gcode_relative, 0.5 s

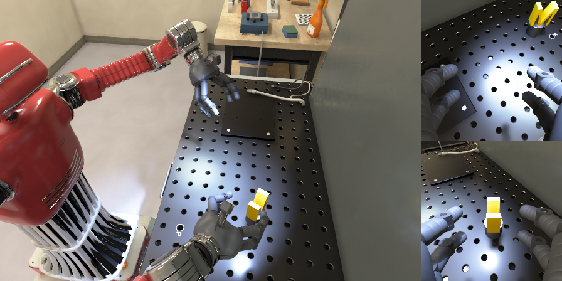R 712 -144 166, 42 78 -46, 88 -47 2, 70, tips 19 -43 146, 18 43 146, -18 43 147, -18 -42 147. L 629 201 191, 57 -39 -72, -55 -83 0, 85, tips 18 51 147, 18 -50 147, -18 -50 147, -18 50 147. Camera 683 -441 703, -10 68 -72, 99 14 0

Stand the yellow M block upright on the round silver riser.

M2
